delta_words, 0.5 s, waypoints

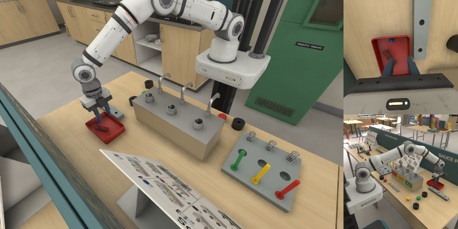R -318 489 502, 1 100 0, 63 -1 78, 36. Base. Camera 556, -1 70 72, 100 2 0

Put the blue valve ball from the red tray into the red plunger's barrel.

R left 47 down 11 away 11 tipaway 0 B500500500
